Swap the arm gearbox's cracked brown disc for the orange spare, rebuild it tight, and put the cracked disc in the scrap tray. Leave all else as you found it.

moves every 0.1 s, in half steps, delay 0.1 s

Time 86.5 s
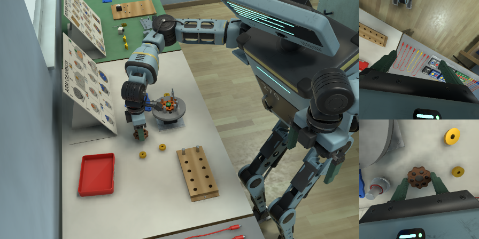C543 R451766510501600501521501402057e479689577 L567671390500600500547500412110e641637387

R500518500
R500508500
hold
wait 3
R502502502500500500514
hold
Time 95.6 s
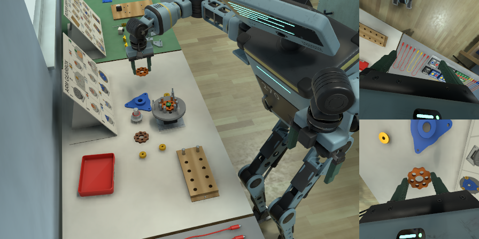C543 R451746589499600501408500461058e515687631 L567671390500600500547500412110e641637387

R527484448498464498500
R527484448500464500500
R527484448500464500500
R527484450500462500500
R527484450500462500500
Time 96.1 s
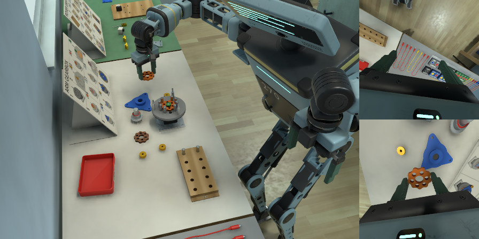C543 R458742574500600501427500432058e512687628 L567671390500600500547500412110e641637387

R527484448500464500500
R527486448500464498500e478492484
R527484448500462498500e476488484
R525484448500462500500e476488484
R527486450500464500500
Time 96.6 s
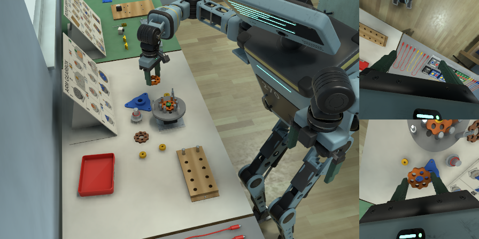C543 R465738562500600501452501412058e508685625 L567671390500600500547500412110e642636387

R527484450498464500500
R527482448498464500500
R527484448500464500500
R527484448500462498500
R527484450500462498500
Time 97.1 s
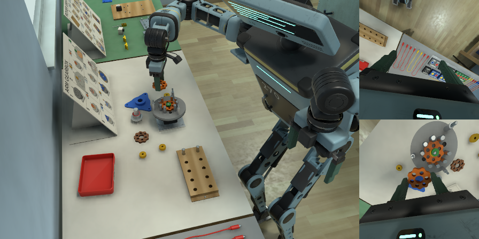C543 R472733548499600500485500401058e501684619 L567671390500600500547500412110e641637387

R527486450500464500500
R524502453500466500500e475490469
R521526459500472500500
R513542472498482500500
R506544489498492500500
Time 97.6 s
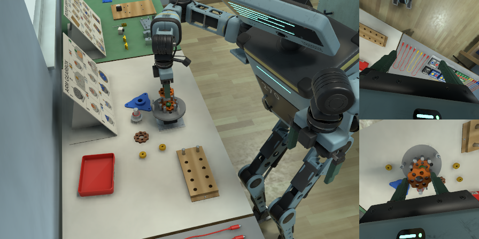C543 R479735534500600501519501402058e493682609 L567672390500600500547500412110e641637387

R500530500
R500512500
R500502500500500500500
R500500500
hold
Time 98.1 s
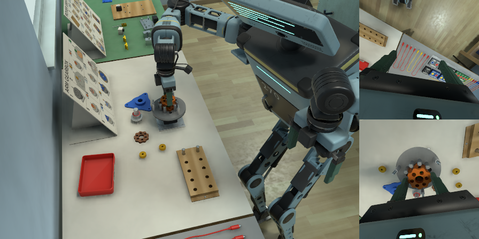C543 R479740533500600500521500402058e493684609 L567671390500600500547500412110e641637387

R500500500
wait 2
R500510500
R502522500500498500500
R502526500
R500524500
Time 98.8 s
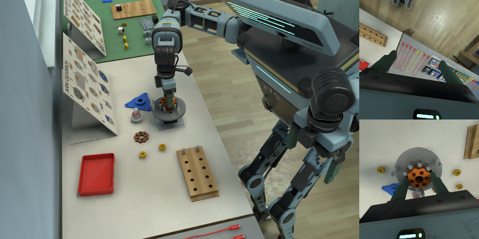C543 R480744533500600500522500402058e493685609 L567671390500600500547500412110e641637387

R500522500
R500518500
hold
hold
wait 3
R500502500500500500512
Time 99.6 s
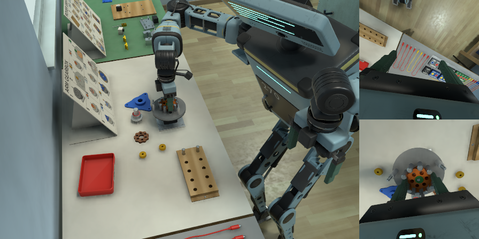C543 R480747533500600500522500402058e493686609 L567671390500600500547500412110e641637387

hold
hold
R500500500
R500492500
R500478500
R500456500
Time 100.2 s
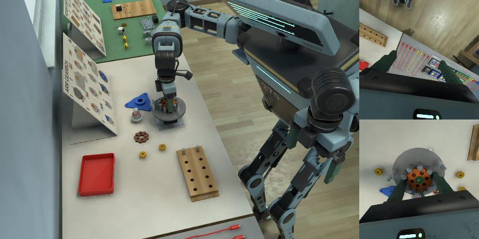C543 R480746533500600500522500402070e493686609 L567671390500600500547500412110e641637387

R500436500e502476502
R506430489e495468491
R517442471
R529464448
R541492428
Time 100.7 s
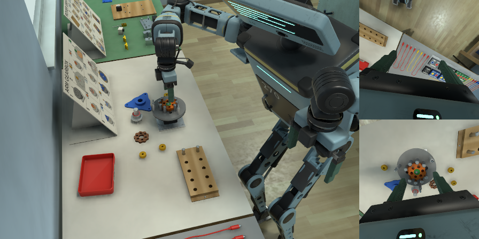C543 R482730529500600500522500402070e490679603 L567671390500600500547500412110e641636387

R548506413
R550512411e462492406
R550512411e468490403
R552512412e474490402
R550510411498502500500
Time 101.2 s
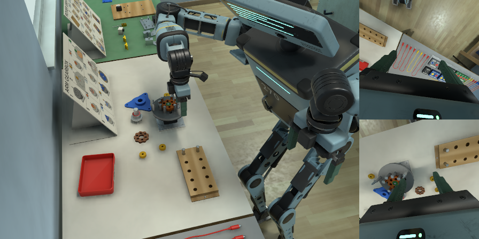C543 R495732505499600501522501402070e480677578 L567671390500600500547500412110e642636387

R550516413
R542528424
R532550445
R518572469
R506588487e497542481
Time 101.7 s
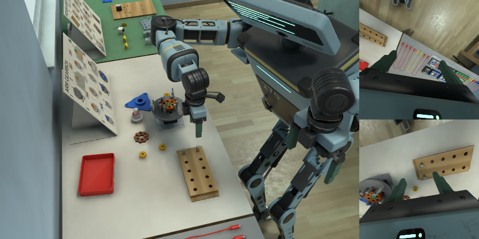C543 R506741486500600500521501402070e478682557 L567672390500600500547500412110e641636387

R500582498e499538494
R500562502
R500540500
R500530500
R500516500
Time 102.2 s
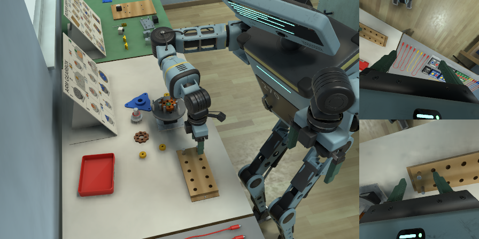C543 R506759485500600500521500402070e478690555 L567671390500600500547500412110e641637387

hold
hold
hold
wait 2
R498500500500500500460
R498500500500500500460
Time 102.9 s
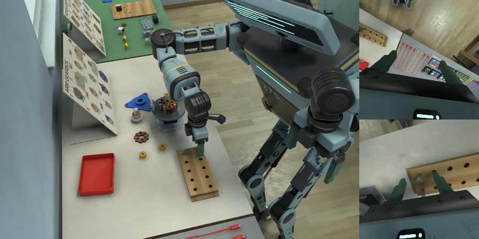C543 R506760485500600500521500402063e478691555 L567671390500600500547500412110e641637387

R500500500500500500460
R500500500500500500460
R500500500500500500466
hold
hold
hold
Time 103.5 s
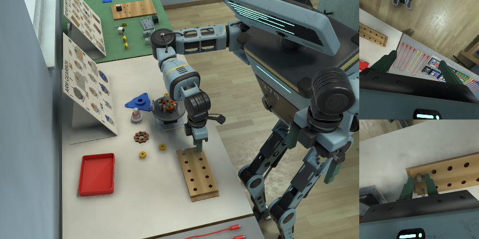C543 R506760485500600500521500402029e478691555 L567671390500600500547500412110e641637387

hold
hold
hold
hold
R500492502
R500480502
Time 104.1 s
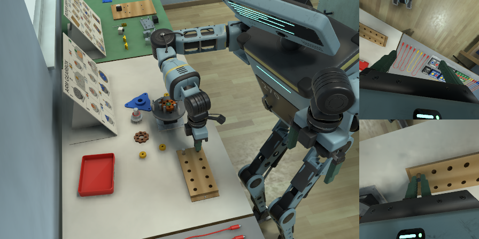C543 R506760485500600500521500402010e478691555 L567671390500600500547500412110e641637387

R500464502
R500452500
R502446500
R502444500
R500444500
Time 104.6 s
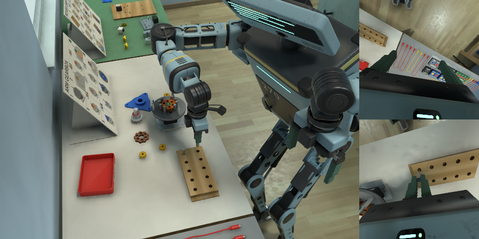C543 R506748486500600500521500402010e478685556 L567671390500600500547500412110e641637387

R498444500e502466502
R500446500e504464499
R500444498e504464499
R497442504
R493442515
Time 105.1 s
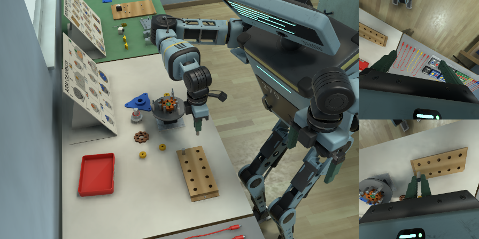C543 R506733485500600500521500402010e478676557 L567672390500600500548500412110e641636387

R481448537
R467472563
R455490584
R452500591
R451502593e522508607
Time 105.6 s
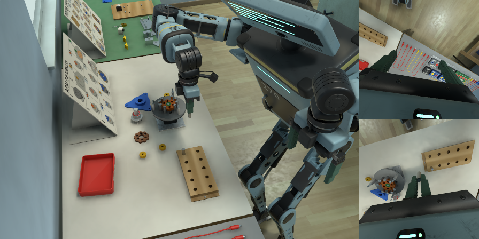C543 R498724501500600500521500402010e479673573 L567671390500600500547500412110e641637386

R452502591
R452500591
R451502593
R451502593
R452502591
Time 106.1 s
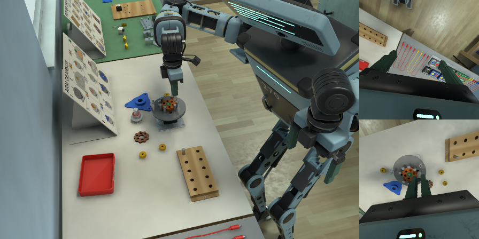C543 R484725529500600500521500402010e491679605 L567672390500600500547500412110e641637386

R458516578
R470540556
R482552531
R492546513
R498530502
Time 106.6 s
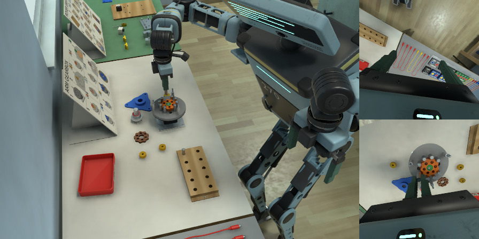C543 R477734542500600500521500402010e498684616 L567671390500600500547500412110e641637387

hold
R502502500
hold
hold
hold
R502514500
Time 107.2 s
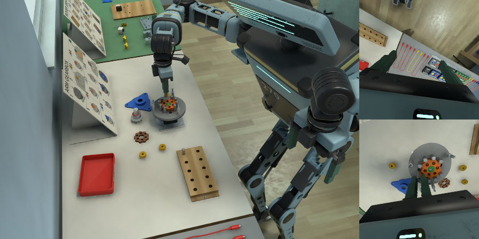C543 R477736542500600500521500402010e498685616 L567671390500600500547500412110e641637387

R502528498e501500504
R502534500
R500530500
R500528500
R500520500
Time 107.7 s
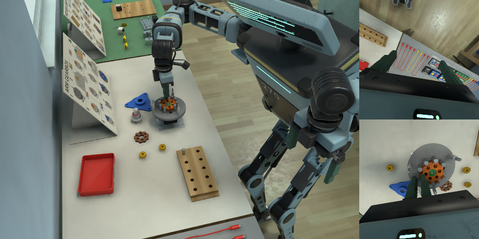C543 R477743542500600500521500402010e498686616 L567671390500600500547500412110e641637387

R500510500
hold
hold
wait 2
R500506500500500500512
hold
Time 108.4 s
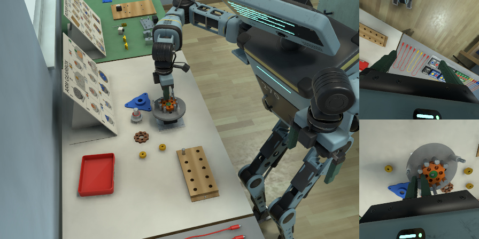C543 R477744542500600500521500402010e498686616 L567671390500600500547500412110e641637387

hold
hold
R502490500
R502474500
R501456492
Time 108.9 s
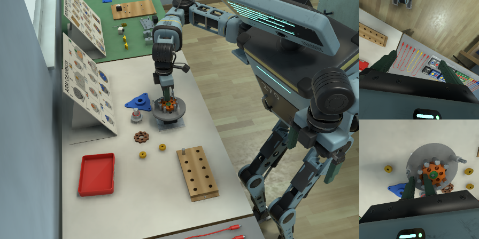C543 R478744542500600500521500402022e498686616 L567671390500600500547500412110e641637387

R504440478
R512448453
R520476422e454478437
R525500401
R527506393
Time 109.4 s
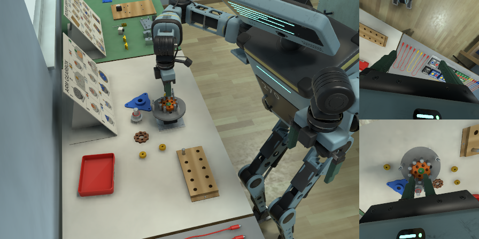C543 R481733529500600500521500402022e489681603 L567671390500600500547500412110e641637387

R529510393
R529510393
R528508395e469494395
R527508393e478490393
R526516399
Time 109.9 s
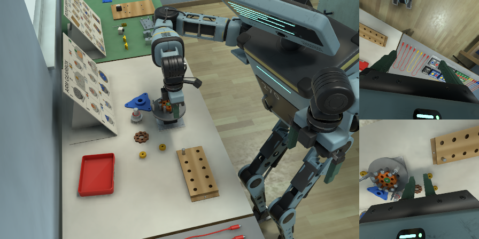C543 R488736500500600501521501402022e479680573 L567671390500600500547500412110e641636387

R524528409
R518550434
R508580467
R502588490
R500574500
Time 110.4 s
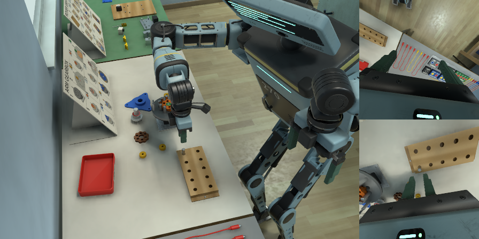C543 R492750482500600501521501402022e478688557 L567672390500600500547500412110e641636386

R500552502
R500534500
R500518500
R500508500
hold
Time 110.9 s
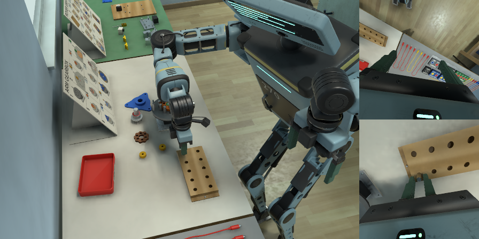C543 R492760482500600500521500402022e478693557 L567671390500600500547500412110e641636386

hold
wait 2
R500498500500500500478
hold
R500500500
hold
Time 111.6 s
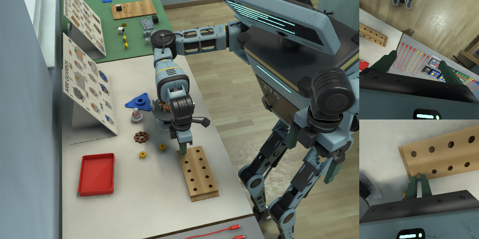C543 R492760482500600500521500402010e478693557 L567671390500600500547500412110e641636386

R500492500
R500478502e498482502
R499460504e497472504
R499444504
R495434519
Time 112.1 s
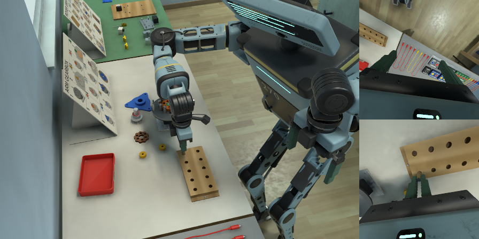C543 R492754483500600500521500402010e477688558 L567672390500600500548500412110e641637387

R486432548
R479436572
R477446585
R476454593
R476456593e523478599
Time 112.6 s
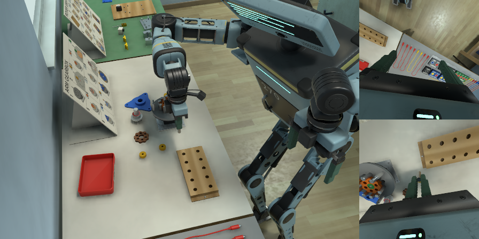C543 R488738497499600500521500402010e479682573 L567671390500600500547500412110e641637387

R474456591
R474458589
R478478577
R484512556
R491536531
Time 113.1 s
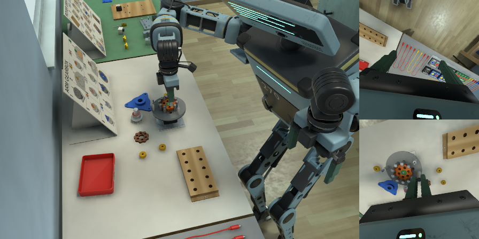C543 R482728522500600500521500402010e488680600 L567671390500600500547500412110e641637386

R496540511
R500528502
R500512500
R500504500
hold
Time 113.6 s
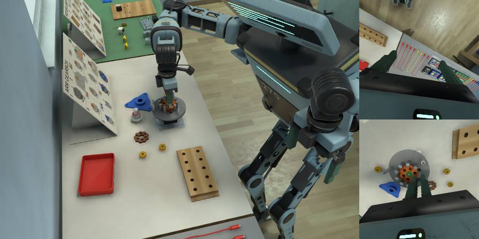C543 R481736525500600500521500402010e488682602 L567671390500600500547500412110e641637387

hold
hold
R500514498
R498528498
R498534500
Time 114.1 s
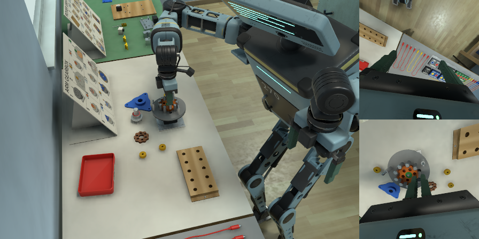C543 R481739525500600500521500402010e488684601 L567671390500600500547500412110e641637387

R498532500
R500526500e500500500
R500520500
R500510500
hold
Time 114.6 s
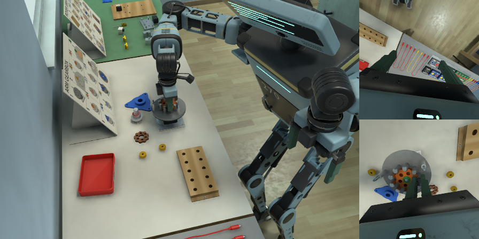C543 R481745525500600500521500402010e488685601 L567671390500600500547500412110e641637387

hold
hold
hold
R500504500500500500512
hold
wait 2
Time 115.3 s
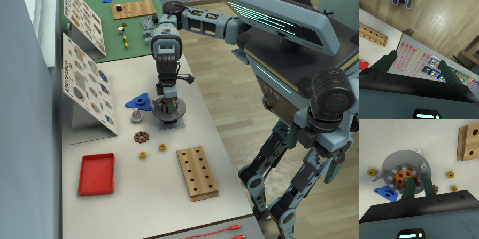C543 R481745525500600500521500402022e488685601 L567672390500600500547500412110e641637386

R502492500
R502476500
R494456501
R485438505
R461444512
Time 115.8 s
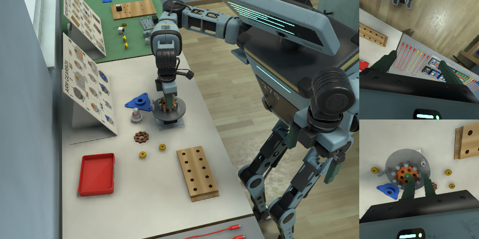C543 R480738525500600500521500402022e488683601 L567671390500600500547500412110e641637387

R431470521
R410490527
R401500532
R399508531
R405516530
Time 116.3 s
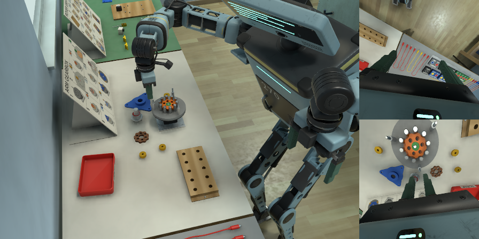C543 R459732532500600500521500402022e489682603 L567671390500600500547500412110e641637387

R425534522e492504486
R455560513
R479568506
R493558503
R500534500
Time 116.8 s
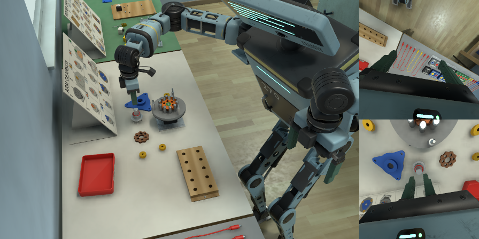C543 R445746536500600500521500402022e487686600 L567671390500600500547500412110e641637387

hold
hold
hold
R500502500
hold
hold
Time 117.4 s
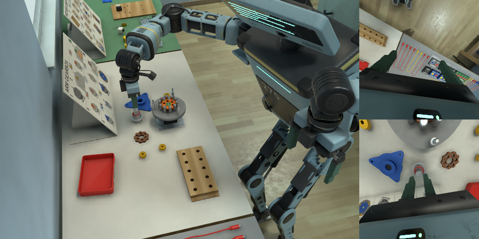C543 R445748536500600500521500402022e487687600 L567671390500600500547500412110e641637387

hold
R502516500500500500510
R502532500
R502538500
R500536500
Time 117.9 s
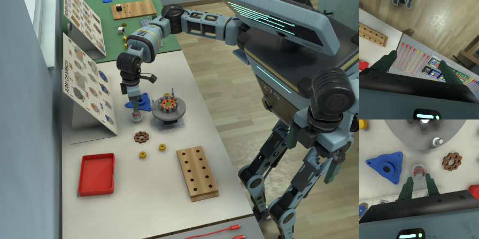C543 R445754536500600500521500402032e487689600 L567671390500600500547500412110e641637387

R500532500
R498524500
R500514500
hold
hold
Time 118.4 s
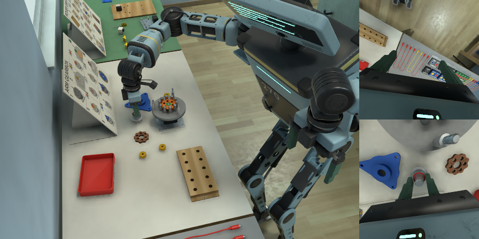C543 R445759536500600500521500402032e487691600 L567671390500600500547500412110e641637387

hold
hold
R498500500500500500468
hold
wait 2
R500492500
